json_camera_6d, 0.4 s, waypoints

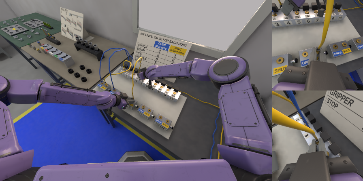R 28 -119 788, -37 -7 93, 85 -42 31, 11. L -29 65 650, 61 9 78, 54 68 -50, 11. Base. Camera 1488, 0 -60 -80
{"right": {"position": [0.028, -0.119, 0.788], "rotation": [-0.364, -0.906, -0.218, 0.854, -0.417, 0.310], "gripper": 0.011}, "left": {"position": [-0.029, 0.065, 0.650], "rotation": [0.577, -0.729, -0.369, 0.539, 0.679, -0.498], "gripper": 0.011}, "base": [0.000, 0.000, 0.000]}

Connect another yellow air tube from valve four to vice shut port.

{"right": {"position": [0.027, -0.118, 0.790], "rotation": [-0.369, -0.908, -0.200, 0.854, -0.416, 0.312], "gripper": 0.000}, "left": {"position": [-0.030, 0.066, 0.651], "rotation": [0.588, -0.731, -0.347, 0.538, 0.673, -0.507], "gripper": 0.000}, "base": [0.000, 0.000, 0.000]}
